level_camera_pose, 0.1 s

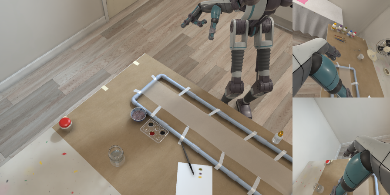R 186 768 920, -52 57 -64, -74 7 67, 83, tips 21 -14 152, 22 125 154, 8 55 99. L 683 873 731, -66 51 -56, -74 -32 59, 119, tips 21 13 152, 30 -130 154, 6 -130 154. Camera 1282, -3 80 60, 100 4 0
R546692480448557436426507567083t500500500i500500500m500500500 L671718433434551444426468559119t500500500i500500500m500500500

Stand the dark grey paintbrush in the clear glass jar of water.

R546692480448557436426507567082i499499500m500500494
